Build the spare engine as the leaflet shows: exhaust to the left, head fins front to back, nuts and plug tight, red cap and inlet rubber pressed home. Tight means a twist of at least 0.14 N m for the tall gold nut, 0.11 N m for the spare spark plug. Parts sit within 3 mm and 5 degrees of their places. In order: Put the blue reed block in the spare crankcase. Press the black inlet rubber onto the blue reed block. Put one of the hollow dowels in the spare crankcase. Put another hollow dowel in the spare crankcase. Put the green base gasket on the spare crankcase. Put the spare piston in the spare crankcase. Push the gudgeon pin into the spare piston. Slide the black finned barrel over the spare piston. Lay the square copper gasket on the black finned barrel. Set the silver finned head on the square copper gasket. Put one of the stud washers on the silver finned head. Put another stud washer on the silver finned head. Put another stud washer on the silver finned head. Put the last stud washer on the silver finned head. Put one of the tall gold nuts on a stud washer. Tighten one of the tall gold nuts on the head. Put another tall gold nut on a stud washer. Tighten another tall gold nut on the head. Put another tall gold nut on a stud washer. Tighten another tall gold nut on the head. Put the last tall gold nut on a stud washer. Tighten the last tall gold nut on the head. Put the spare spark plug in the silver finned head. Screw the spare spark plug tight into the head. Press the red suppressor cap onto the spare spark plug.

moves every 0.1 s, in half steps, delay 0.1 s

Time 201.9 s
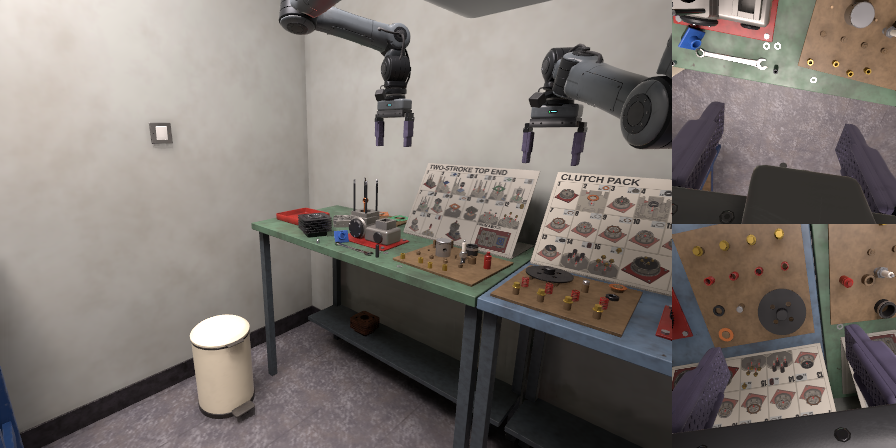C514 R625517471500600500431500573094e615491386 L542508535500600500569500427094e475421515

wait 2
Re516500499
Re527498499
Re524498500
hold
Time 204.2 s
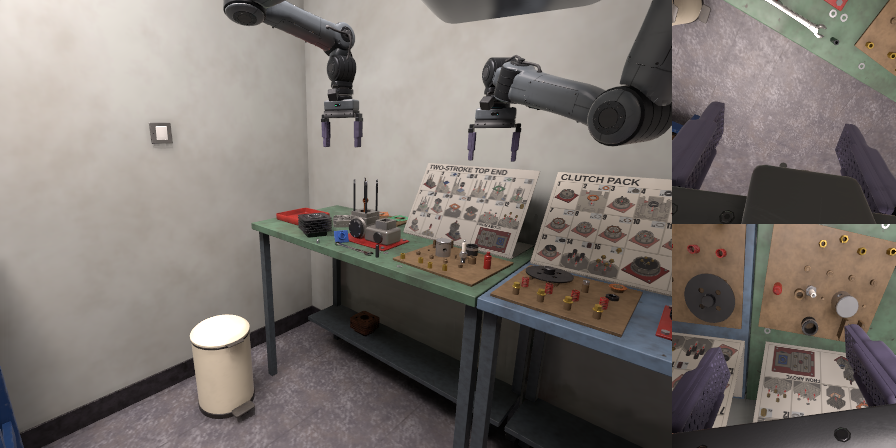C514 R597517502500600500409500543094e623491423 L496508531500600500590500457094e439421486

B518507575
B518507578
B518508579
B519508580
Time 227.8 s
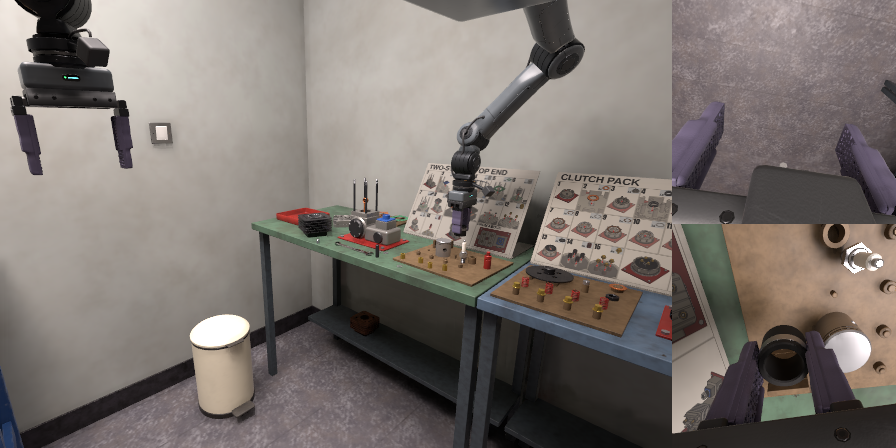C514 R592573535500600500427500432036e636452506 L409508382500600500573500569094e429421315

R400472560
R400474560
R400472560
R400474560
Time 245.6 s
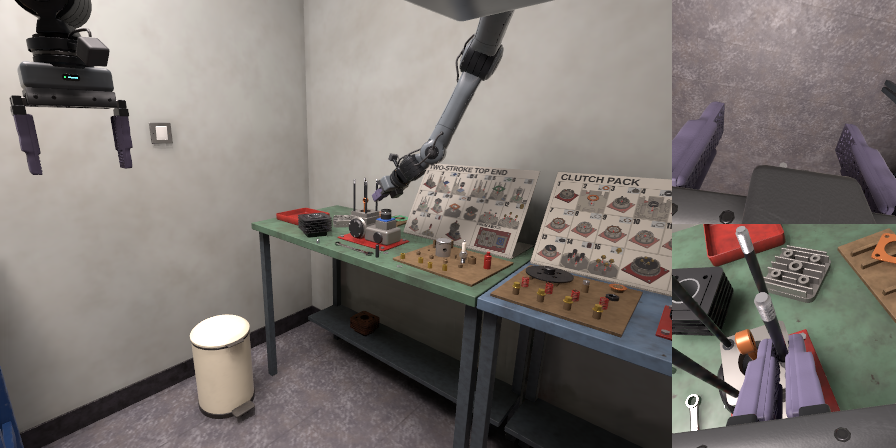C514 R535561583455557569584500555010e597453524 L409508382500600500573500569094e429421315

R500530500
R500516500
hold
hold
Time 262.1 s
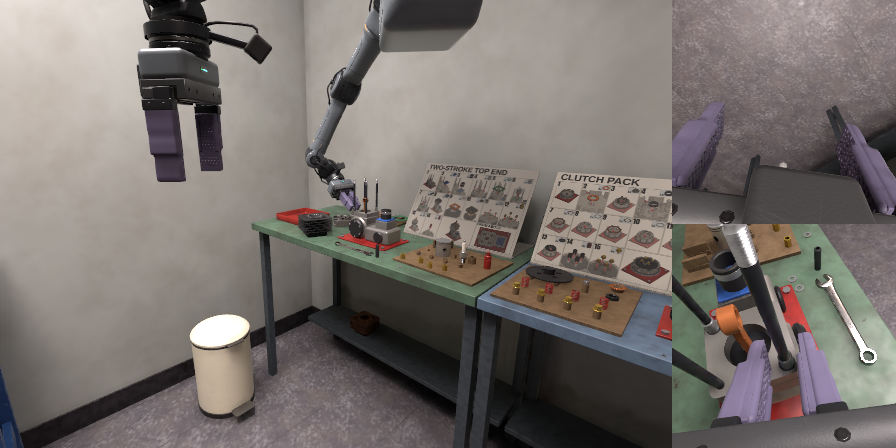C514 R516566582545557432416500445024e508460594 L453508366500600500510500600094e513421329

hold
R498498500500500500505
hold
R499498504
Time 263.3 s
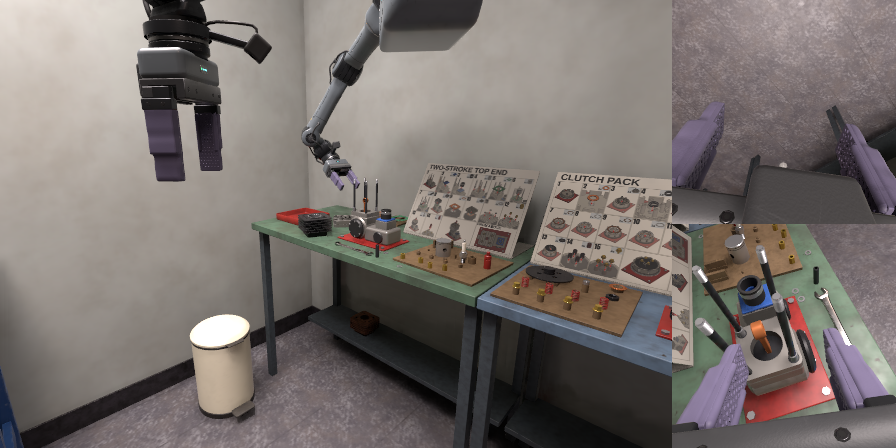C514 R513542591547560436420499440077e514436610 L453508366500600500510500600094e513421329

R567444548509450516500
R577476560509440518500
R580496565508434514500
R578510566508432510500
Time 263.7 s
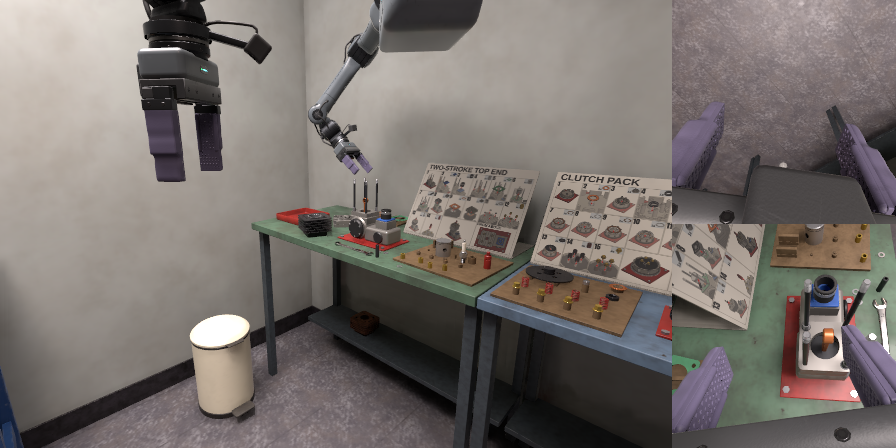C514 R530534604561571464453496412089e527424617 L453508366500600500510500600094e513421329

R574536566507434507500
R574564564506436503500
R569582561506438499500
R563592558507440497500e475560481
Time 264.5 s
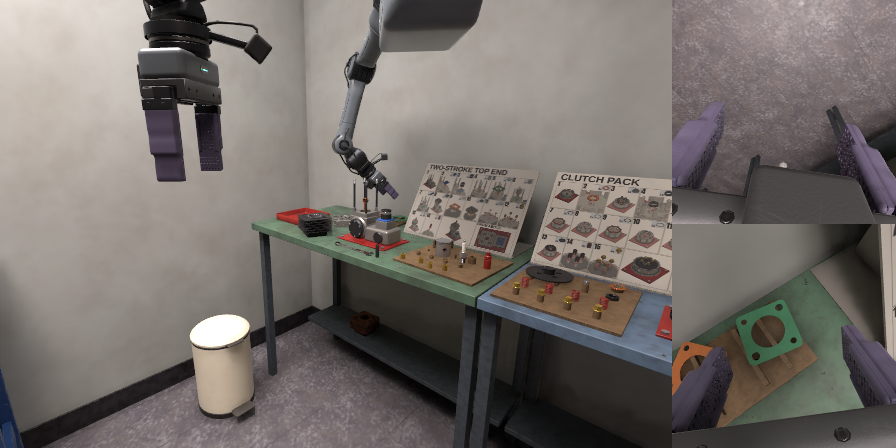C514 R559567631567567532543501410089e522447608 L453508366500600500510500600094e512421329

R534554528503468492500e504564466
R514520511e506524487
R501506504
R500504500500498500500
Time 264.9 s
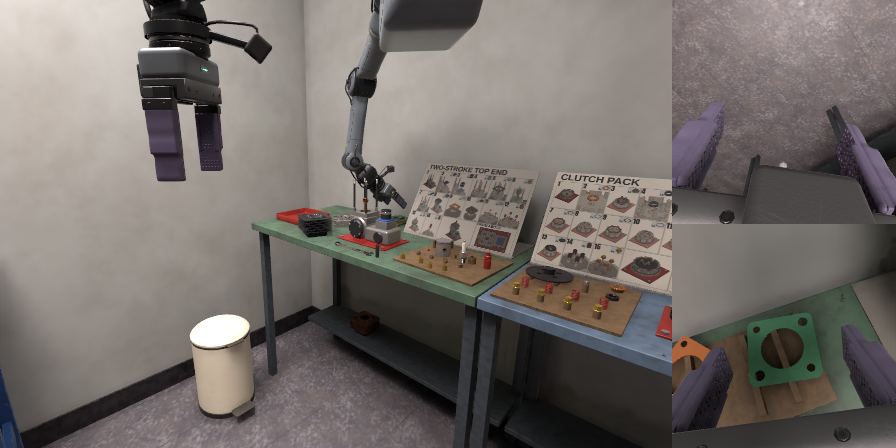C514 R564574635564564542555500417089e523455604 L453508366500600500510500600094e512421329

hold
hold
R514520513
R528542527
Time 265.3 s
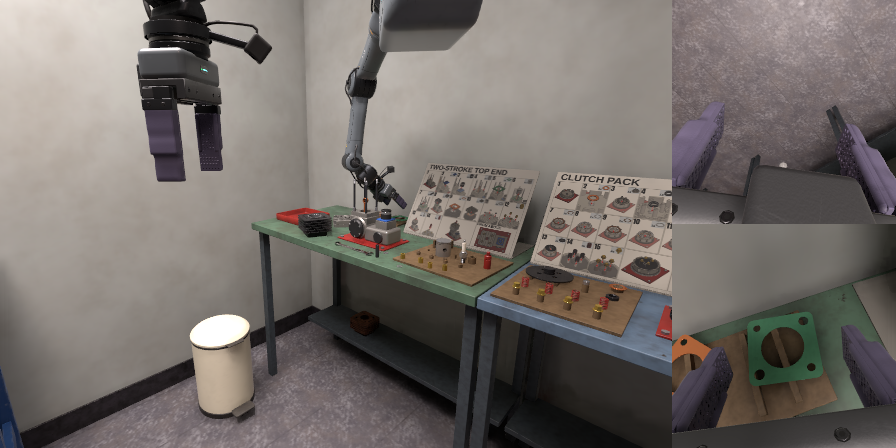C514 R565576636564564543556500417089e523458602 L453508366500600500510500600094e512421329

R533550530500502500500
R530548528
R517538517
R505528505
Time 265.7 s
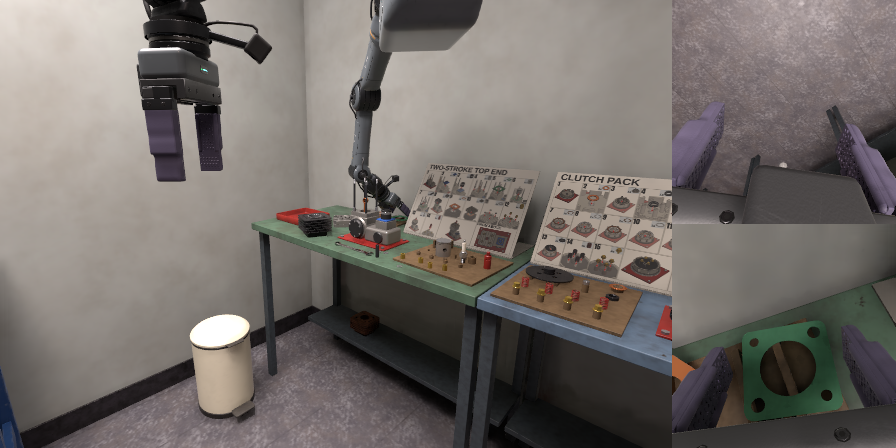C514 R571586642564564542555500417089e526470593 L453508365500600500510500600094e512421329

hold
R500504500
R500500502
R500500500500500500493
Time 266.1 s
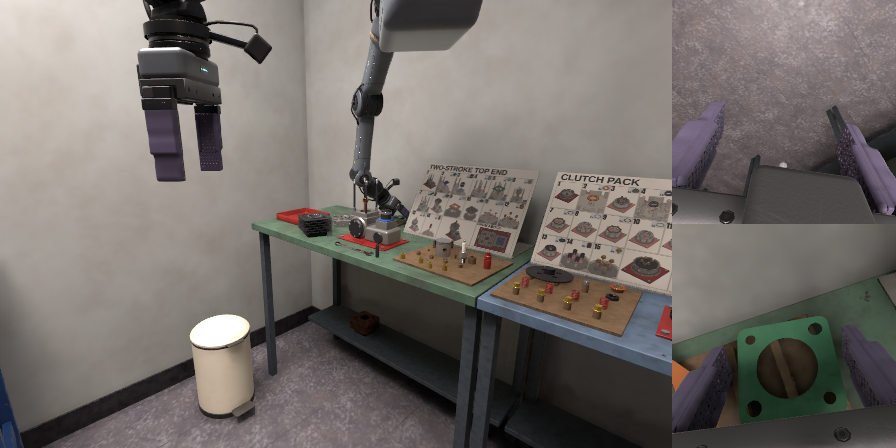C514 R571588642564564542555500417089e527473590 L453508366500600500510500600094e512421329

hold
hold
hold
hold
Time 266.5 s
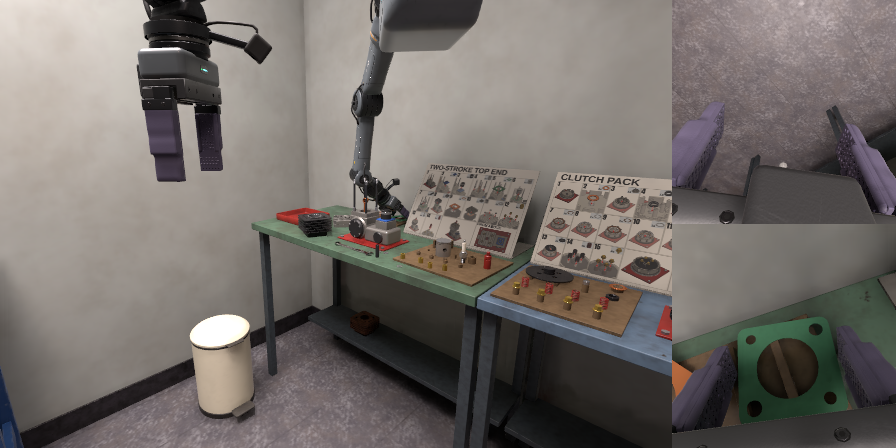C514 R571588642564564542555500417082e527473590 L453508366500600500510500600094e512421329

R500502500
R500504500500500500495
hold
R498502498500500502494
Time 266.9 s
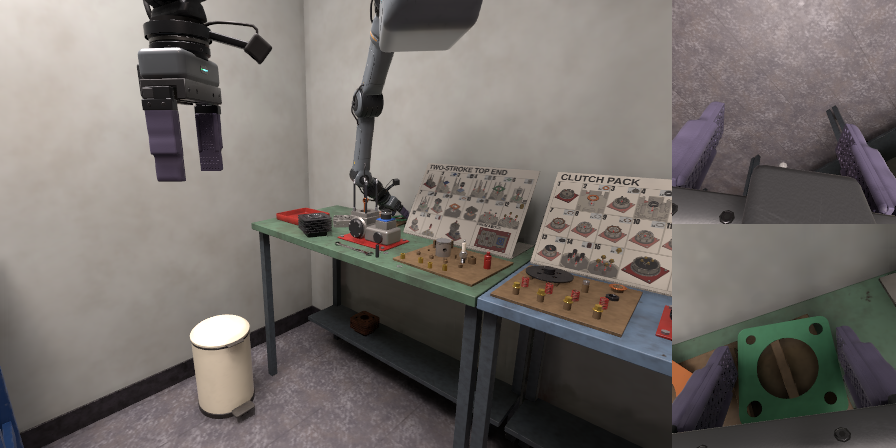C514 R571588642564564543555500417081e527473589 L453508366500600500510500600094e512421329

hold
R500502498
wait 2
R500482498
R494464497494496499500
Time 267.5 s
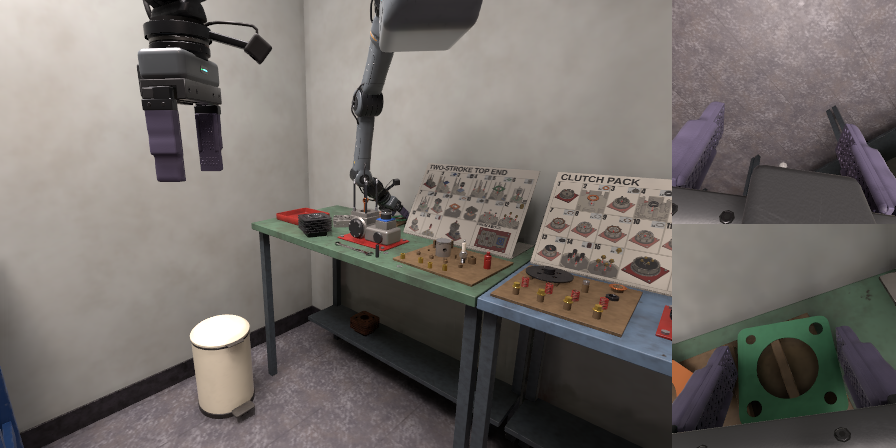C514 R571588642564564542555500417081e527470592 L453508365500600500510500600094e512421329

R467458494470482497500
R437462479444466494500
R421466474436454497500
R422468472435450501500e513420551
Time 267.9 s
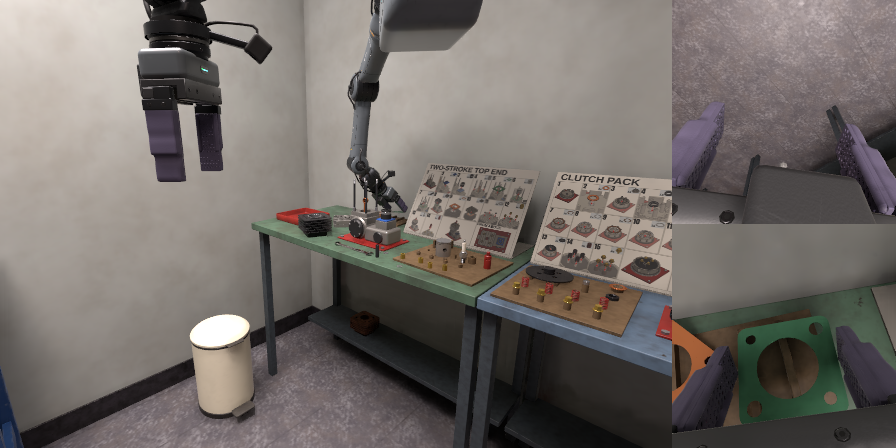C514 R561579639558574534570477432081e524451606 L453508366500600500510500600094e513421329

R424470472437448503500e523428541
R421468474438446505500
R417468473441442510500
R417468473445442513500
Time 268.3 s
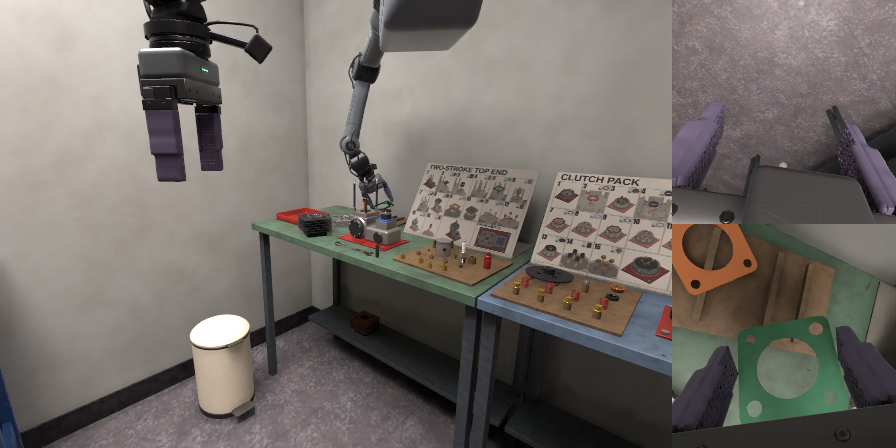C514 R544572632545588517589458482081e528437614 L453508366500600500510500600094e513421329

R422468472449440515500
R420468472450438520500
R419466474453436524500
R419466474457436527500
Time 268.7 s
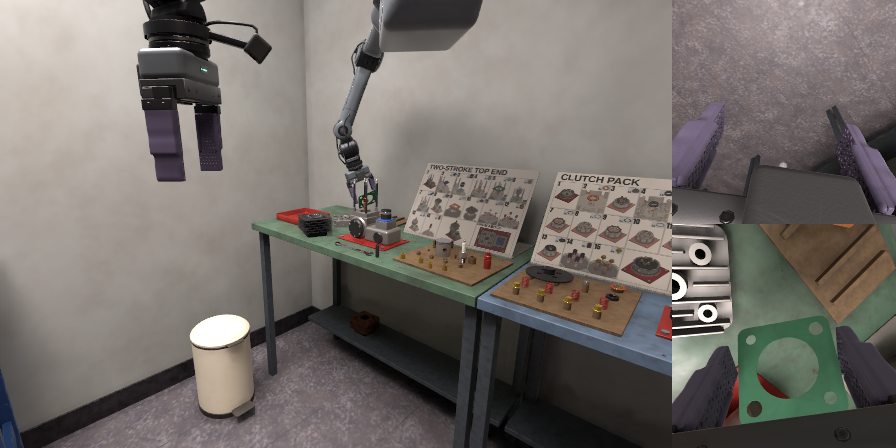C514 R526565626529596498588474539081e532428617 L453508366500600500510500600094e513421329

R420466472460436532500
R418464471464436534500
R419462474469436537500
R419464474470436542500
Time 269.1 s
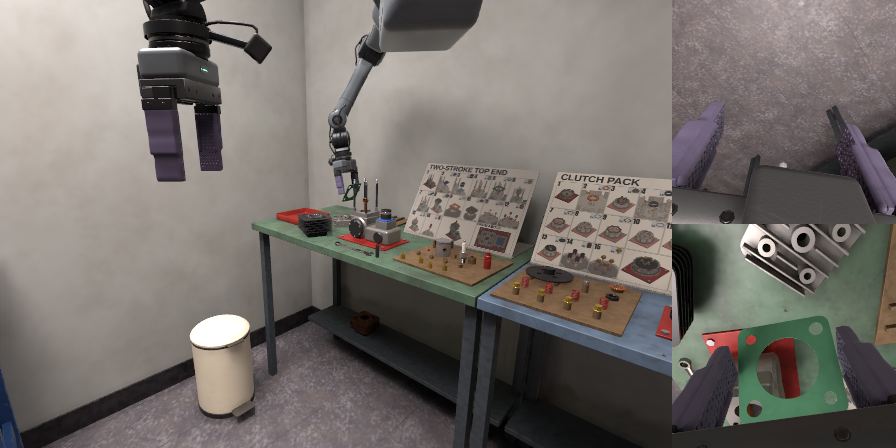C514 R507557620511597479559511580081e535423618 L453508366500600500510500600094e513421329

R419464474474438544500
R419462474478438547500
R419462474483438550500
R419462474486440554500
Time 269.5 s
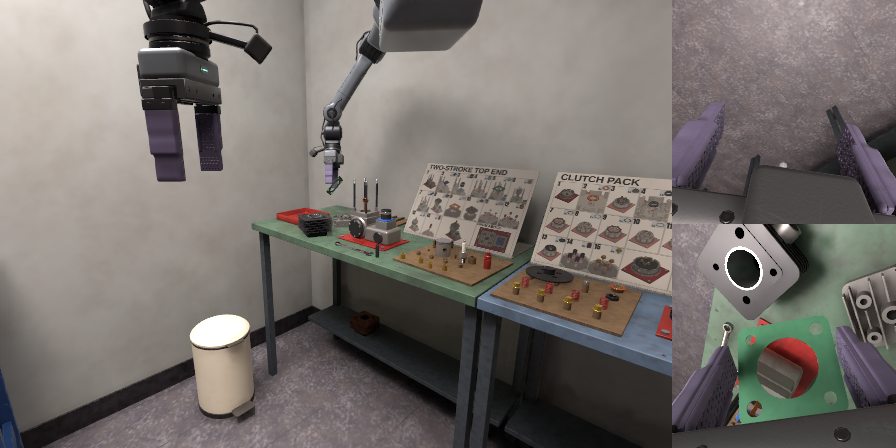C514 R489548614492592462506539592081e535421618 L453508366500600500510500600094e513421329

R419460474488444557500
R419458474492446557500
R419460474495448562500
R419460476499450565500
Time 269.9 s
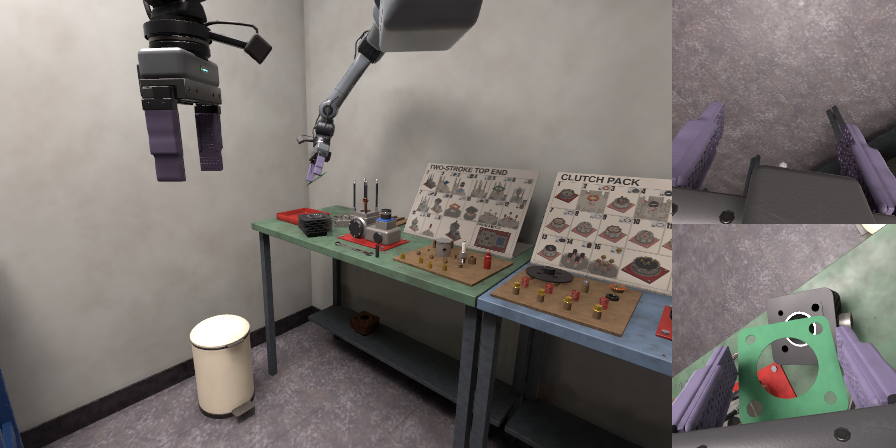C514 R471539608473581447450535579081e533422618 L453508366500600500510500600094e513421329

R421458476503452565500
R427460477503458562500e478508496
R456476486501476539500e482504497
hold
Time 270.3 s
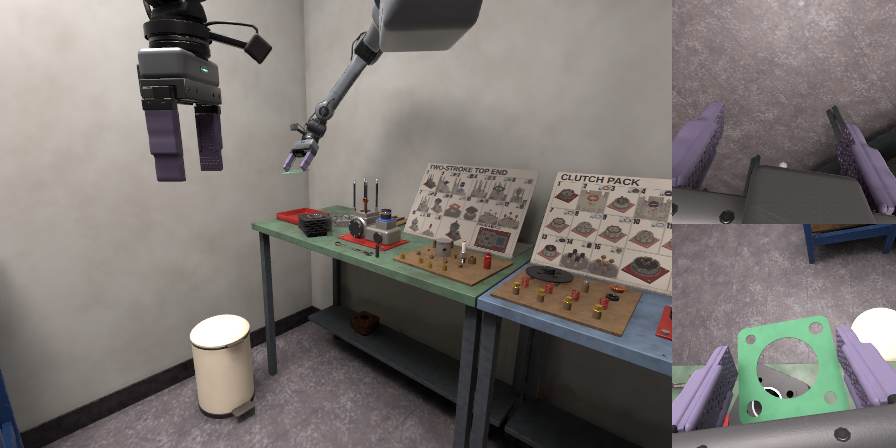C514 R455531603459565437417503556081e529423617 L453508366500600500510500600094e513421329

R502500500500500502500
R502502500
hold
B499501499
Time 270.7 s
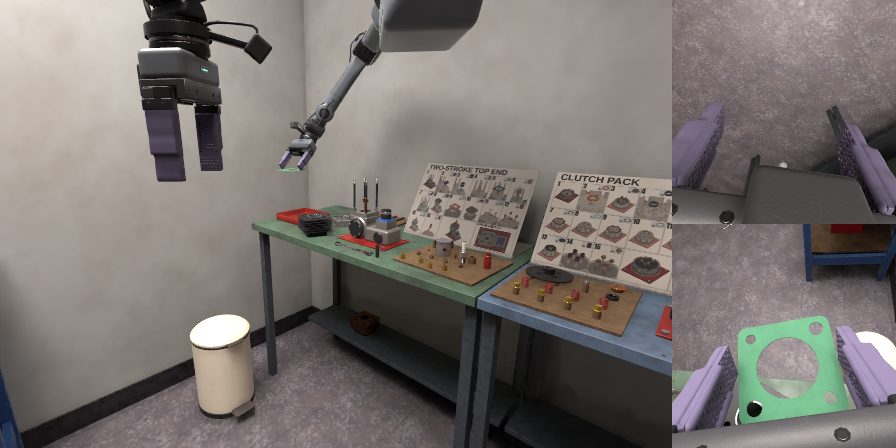C514 R454530603458564436417500555081e529424617 L453508366500600500510500600094e513421329

B494504496
B484511489
B472519481
B462525474
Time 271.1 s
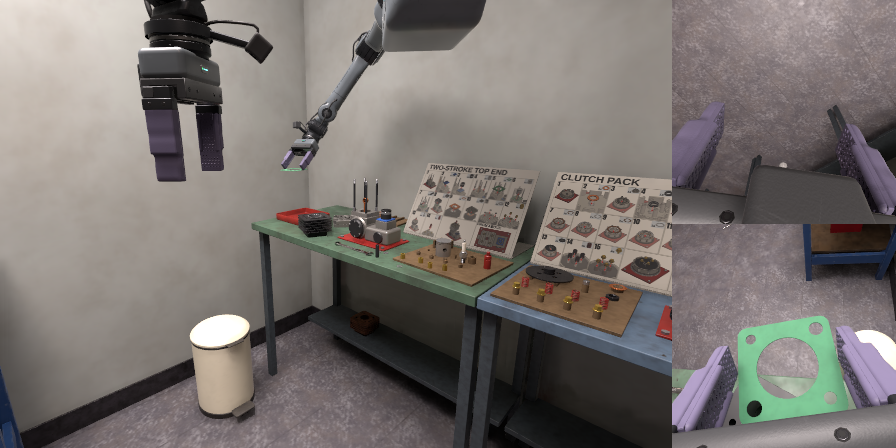C514 R461530601456564437418500557081e540424612 L455508364500600500512500599094e514421325

B456530470
B452533467
B451533467
B453532468
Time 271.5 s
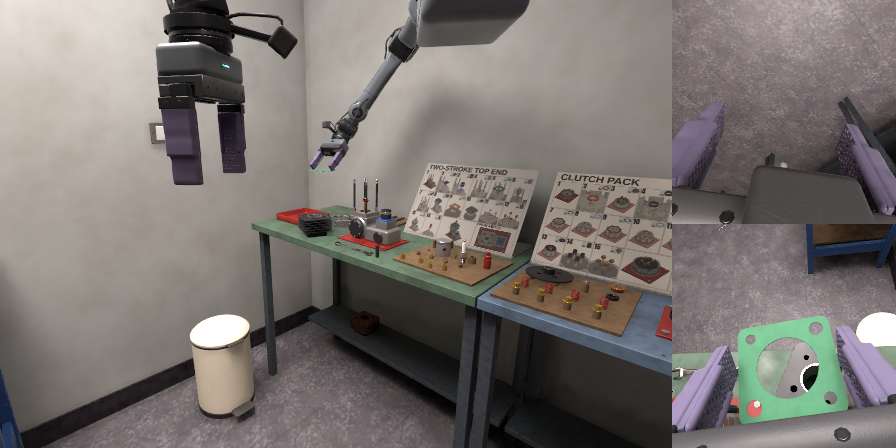C514 R493530593451564442424501565081e573424596 L464508357500600500521500598094e519421312

B458529471
B465524475
B474517482
B485509490
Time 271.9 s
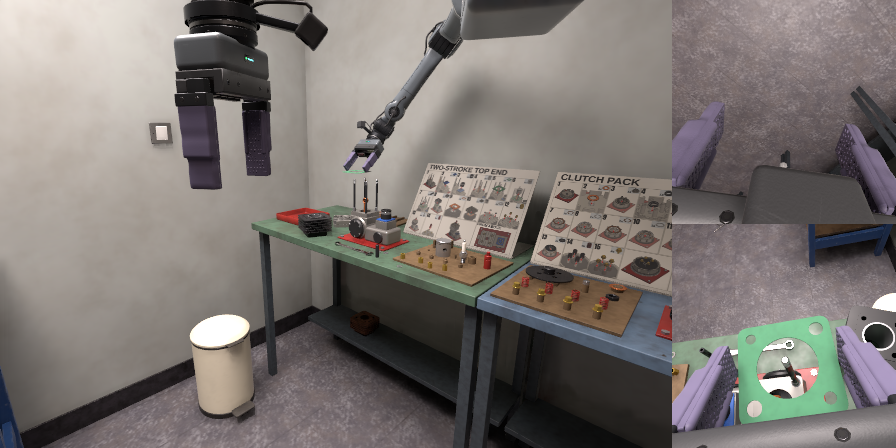C514 R520531582446564446430501571081e598424580 L471508350500600500530500596094e521421302

hold
hold
hold
hold
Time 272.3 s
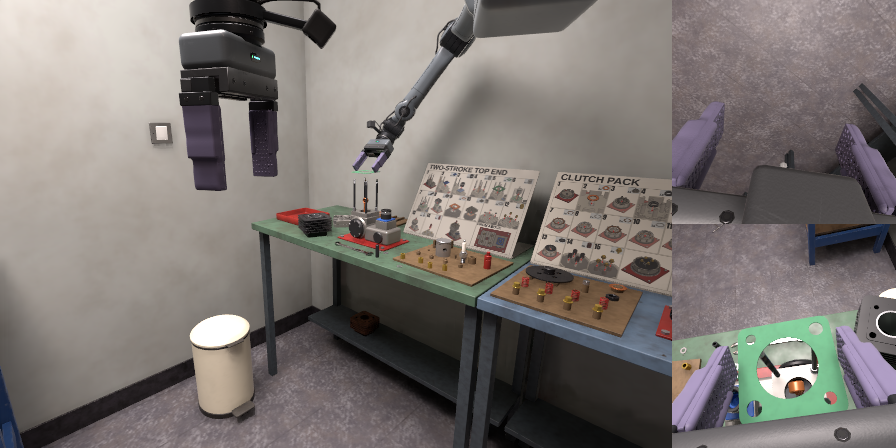C514 R523530582445564447430500572081e599424580 L471508350500600500531500595094e521421301

hold
hold
R502508498500502500500
R505514497
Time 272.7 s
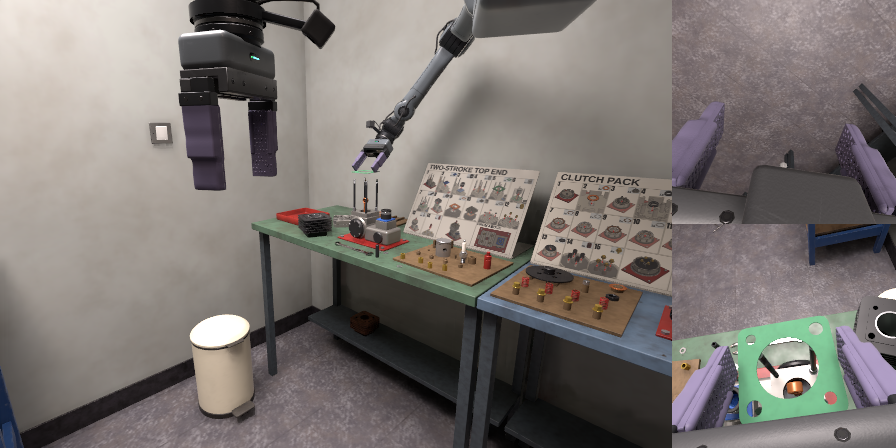C514 R523531581445564447431501572081e599424580 L472508350500600500531500595094e522421301

R505518497500502500500
R502516498
R500510500
hold
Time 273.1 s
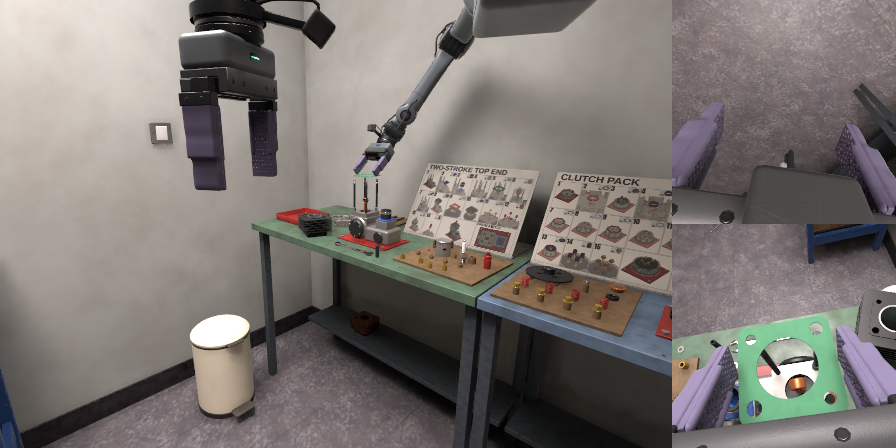C514 R524534581445564447431501573081e598426579 L472508350500600500531500595094e522421301

R498500500
hold
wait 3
R498500502
hold
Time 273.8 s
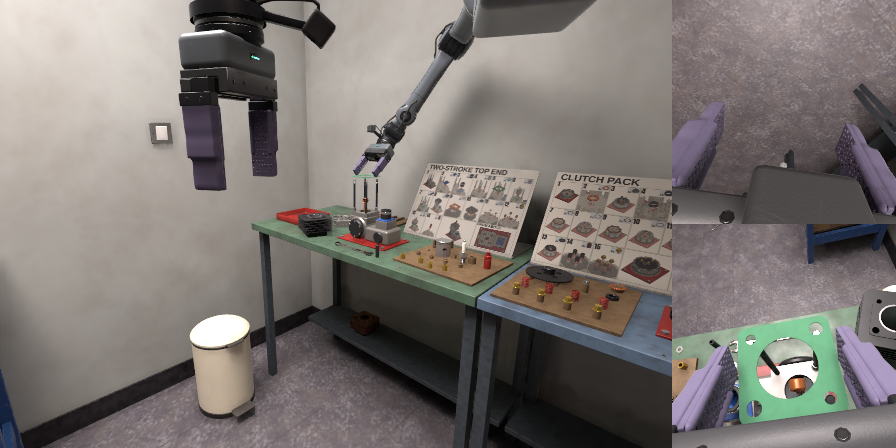C514 R524534581445564447432501573081e598426579 L472508350500600500531500595094e522421301

hold
hold
R502506500502500502500
R502514500
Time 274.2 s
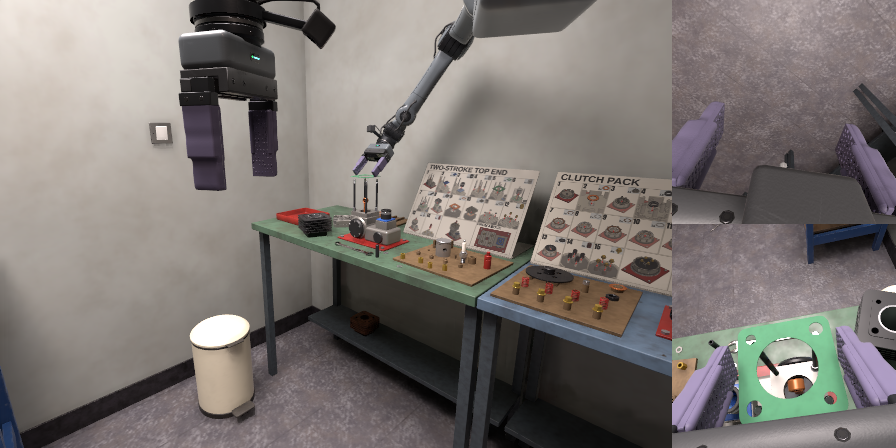C514 R524535581444564448431500573081e598426579 L472508350500600500531500595094e522421301

R502514500502500502500
R500510500
R500510500
R500510500
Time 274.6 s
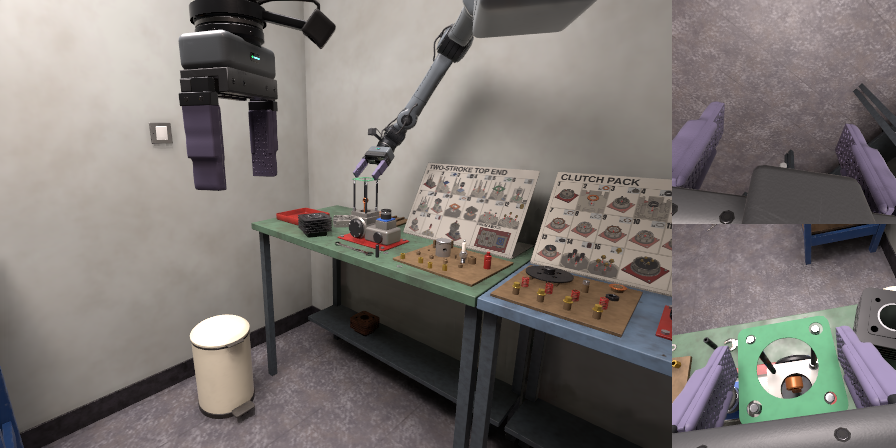C514 R524538581443564448431498573081e597428579 L472508350500600500531500595094e522421301

hold
hold
hold
R500526500
R500554500
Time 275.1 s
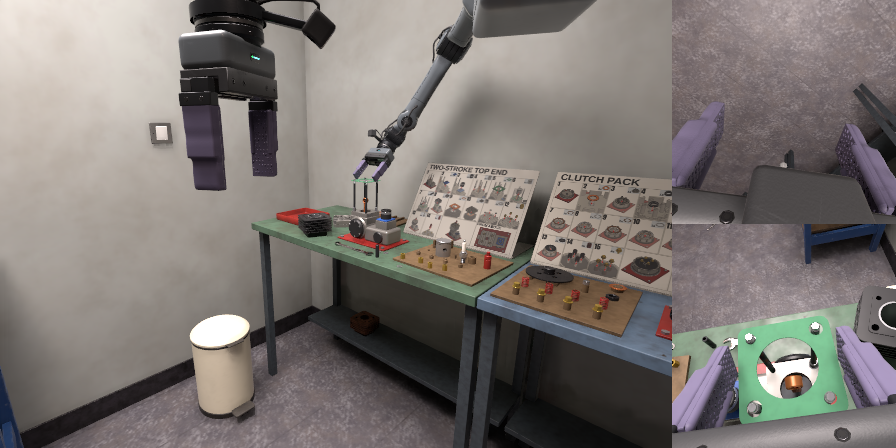C514 R524539581443564448431499573081e595431578 L472508350500600500531500595094e522421301

R500564498
R500562500
R500560502
R500560500
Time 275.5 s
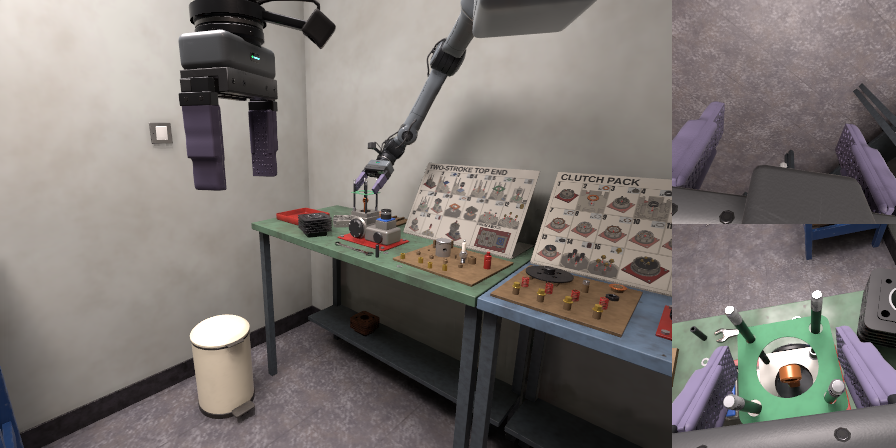C514 R524553581444564448431499573081e589445573 L472508350500600500531500595094e522421301

R500554500
R500544500
R500536500
R500528500
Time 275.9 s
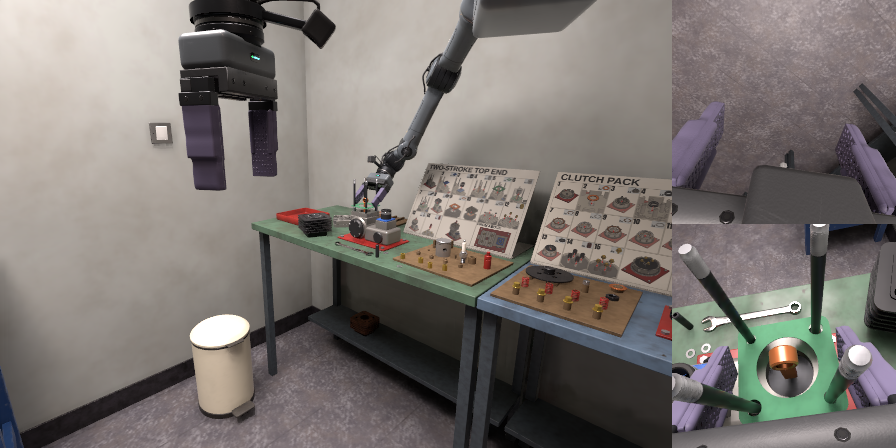C514 R524564581444564448431499573081e585457566 L472508350500600500531500595094e522421301

R500514500
R500504500
hold
hold
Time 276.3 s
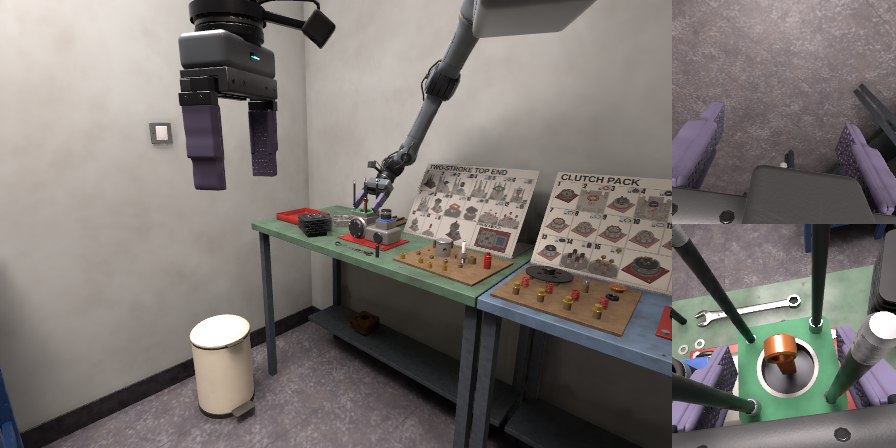C514 R524567581443564448431499573081e584460564 L472508350500600500531500595094e522421301

R500500500500500500514
R500500500500500500508
hold
hold
hold
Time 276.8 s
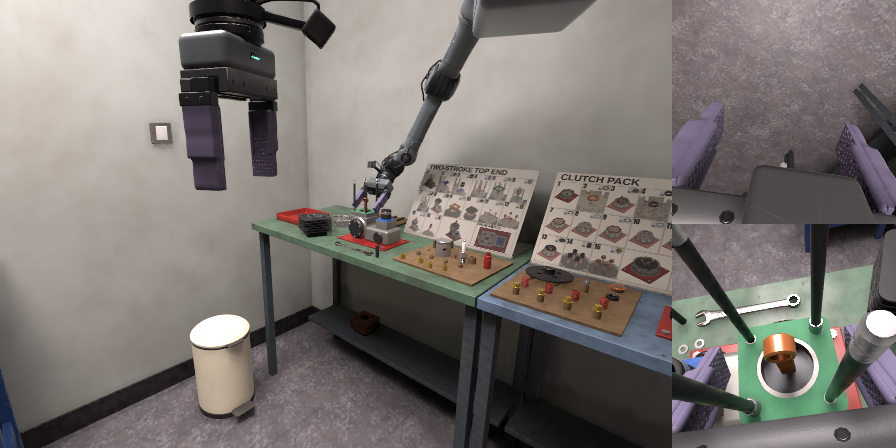C514 R524567581444564448431499573089e584460564 L472508350500600500531500595094e522421301

hold
R502498502
R510484510
R521470520
R526464525
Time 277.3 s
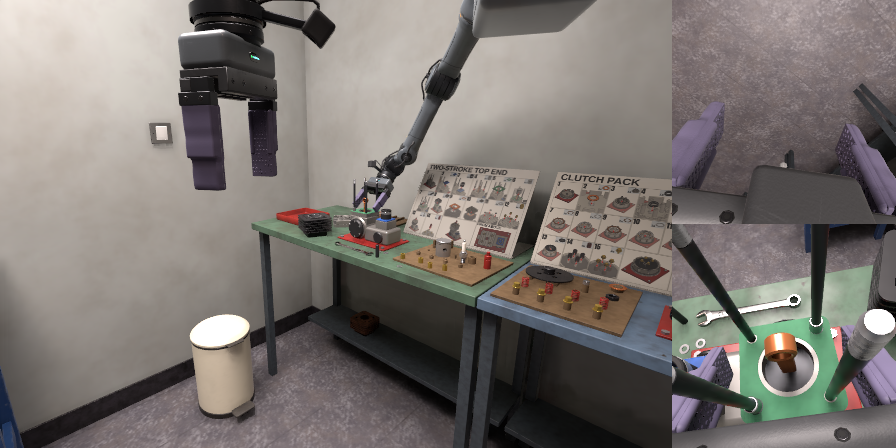C514 R525564582443564448431499573089e587456567 L472508350500600500531500595094e522421301

R525458521
R512428512
R507396507498502498500
R524388504496510487500
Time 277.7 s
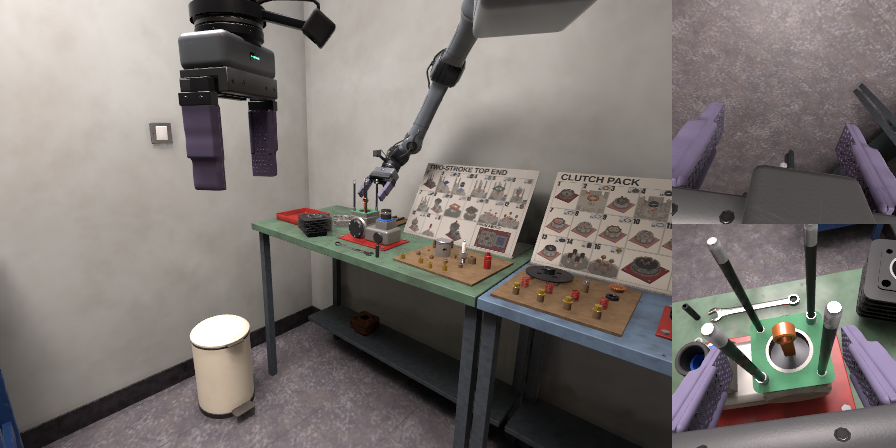C514 R529551586443564448432499573089e594438576 L472508350500600500531500595094e522421301

R550408494490520474469
R580460482483536458500
R602510475479552448500
R605540470479560444500
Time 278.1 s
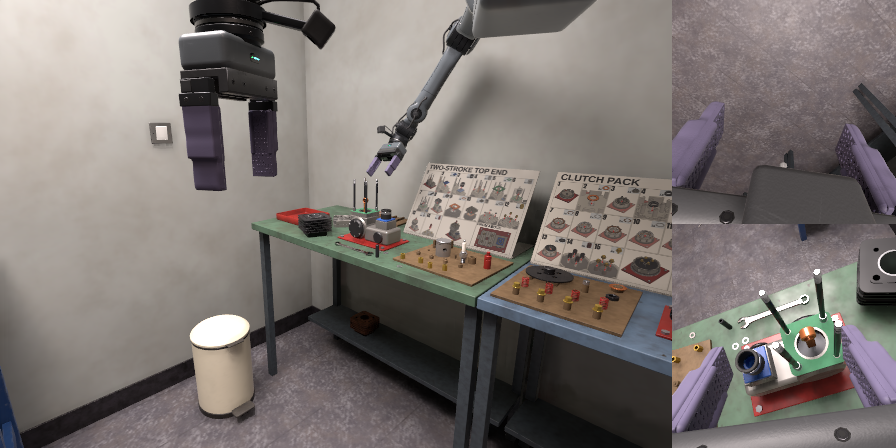C514 R543536585449573454452520586085e610419579 L472508350500600500531500595094e522421301

R597552466483562444500
R584556460487564447500
R579556453491568450500
R571554443492570452500
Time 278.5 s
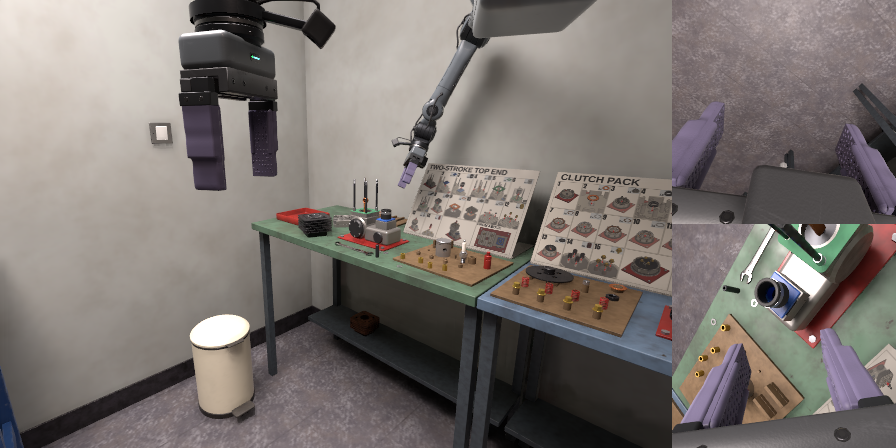C514 R563548576463587467511539591058e616417577 L472508350500600500531500595094e522421301

R564554436496574455500
R551552430501574460500
R546552421503576462500
R538552413506578465500
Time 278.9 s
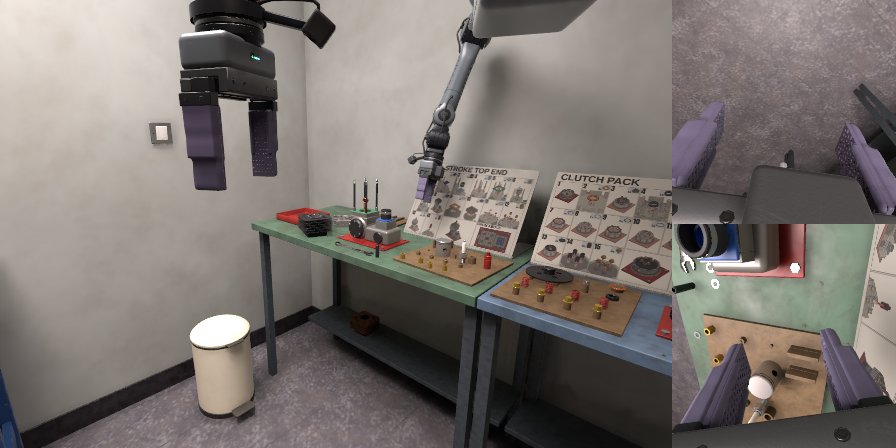C514 R577560561479596482569528567058e612421578 L472508350500600500531500595094e522421301

R528552408510580467500
R521550404513578472500
R514544409514572476500e446580484
R506526442511544486500
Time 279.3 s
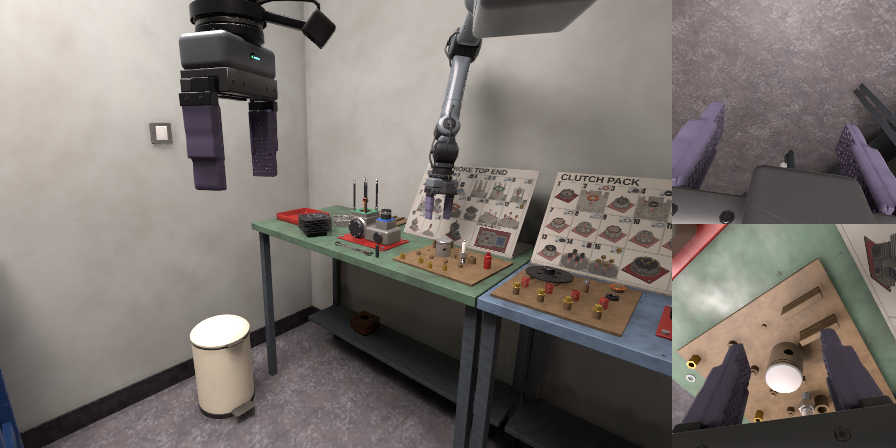C514 R583571540496600497599504516058e600437576 L472508350500600500531500595094e522421301

R501510480
R502502500500502500500
hold
hold
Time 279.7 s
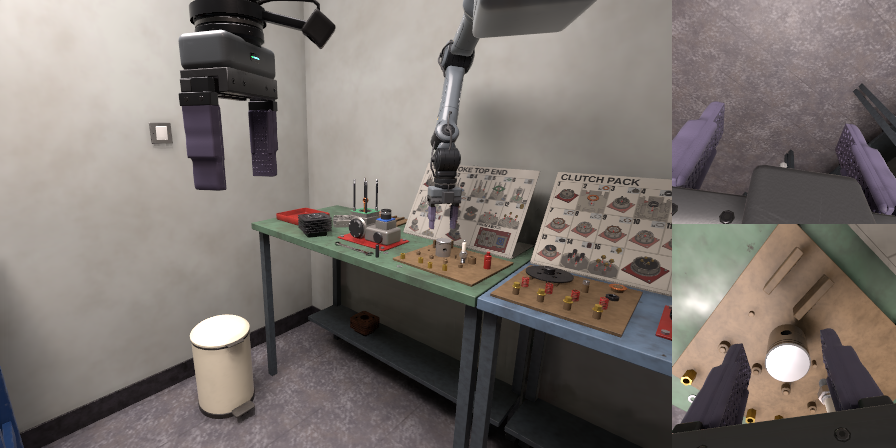C514 R584574535500600500600500502058e599439576 L472508350500600500531500595094e522421301

hold
R497514481500508500500
R497532461500514500500
R495542459500514500500
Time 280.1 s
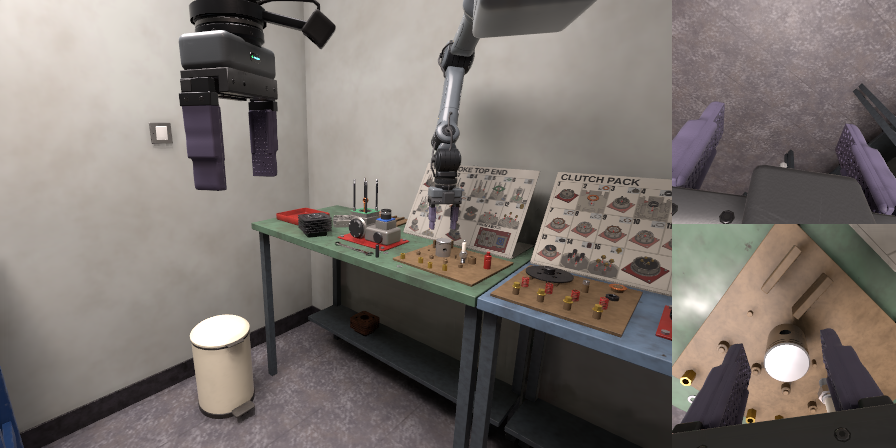C514 R583576533500600500600500499058e597444574 L472508350500600500531500595094e522421301

R497542473500510500500
R498536487500506500500
R501526496
R500514500
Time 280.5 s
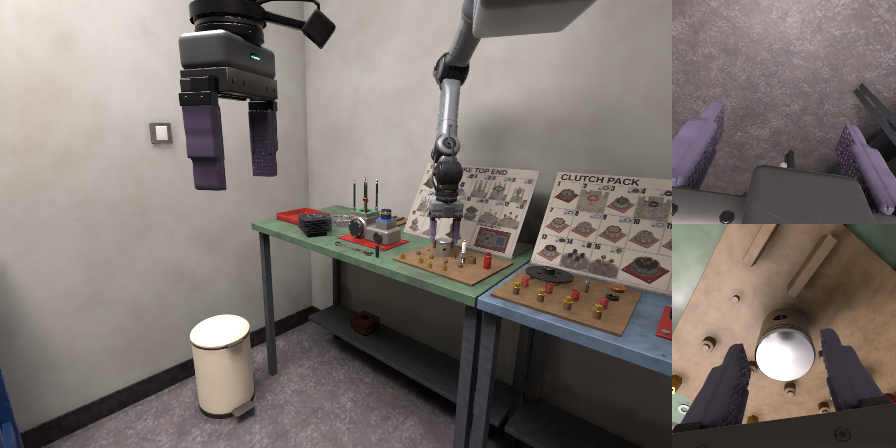C514 R583585527500600500600500492058e593451570 L472508350500600500531500595094e522421301

hold
hold
R500498500500500500460
R500498500500500500460
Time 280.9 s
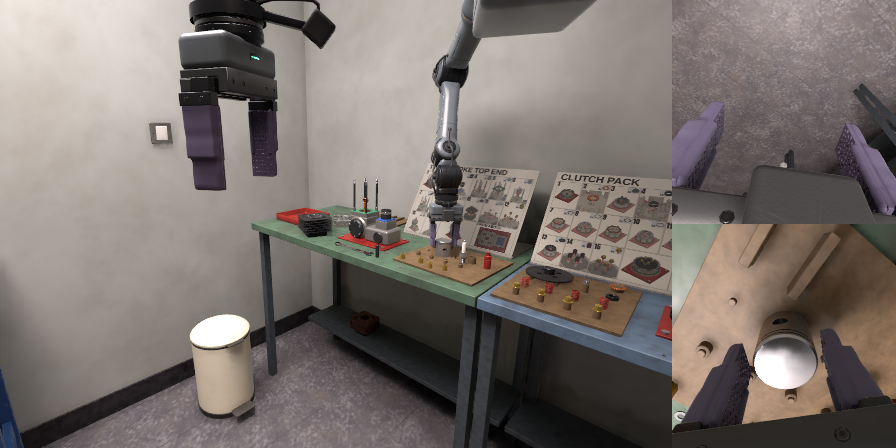C514 R583586528500600500600500492058e593451570 L472508350500600500531500595094e522421301

R500500500500500500460
hold
R500500500500500500460
R500500500500500500490
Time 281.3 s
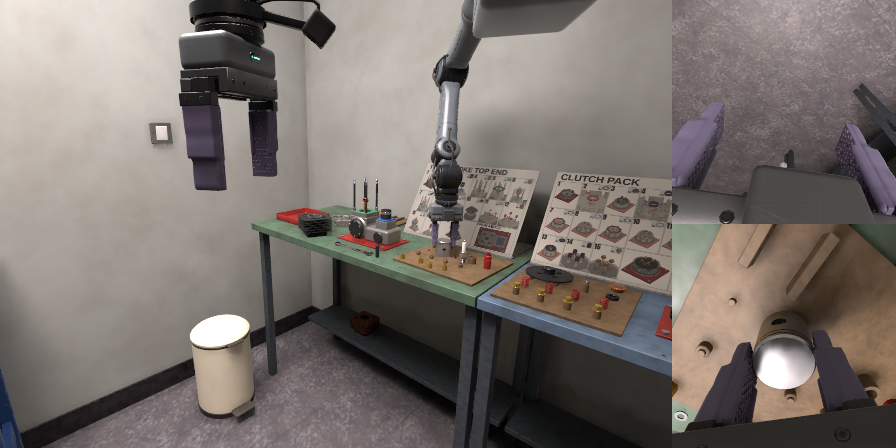C514 R583586528500600500600500492046e593451570 L472508350500600500531500595094e522421301

R500500500500500500490
R500500500500500500490
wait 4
R500480500
R497458504
R482432519500506500500
R466412533500512500500
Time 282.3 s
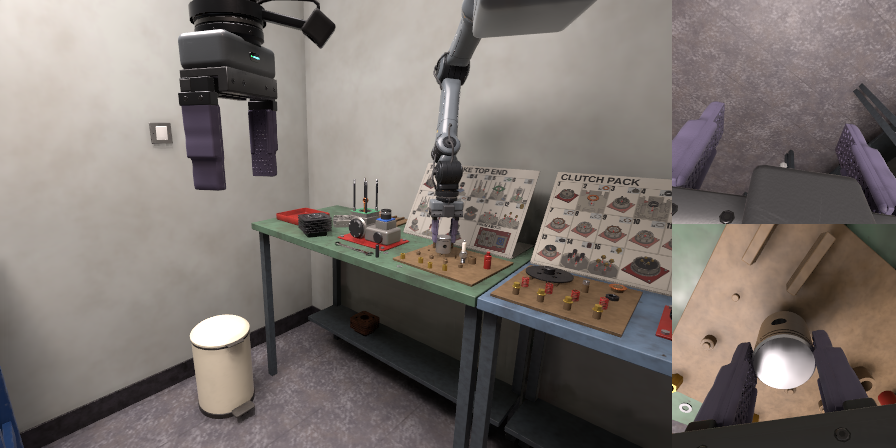C514 R582579528500600500600500491046e596444574 L472508350500600500531500595094e522421301

R449412550500518500500
R441422559500522500500
R437428560500524500500
R434428562500524498500
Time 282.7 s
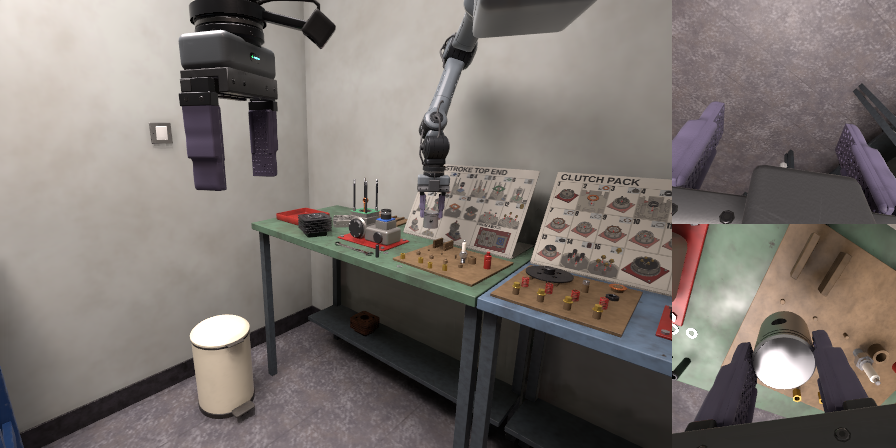C514 R571560539500600500597500477046e602430578 L472508350500600500531500595094e522421301

R434428564500524498500
R434428564500524500500
R434430564500524500500
R434430564500524500500
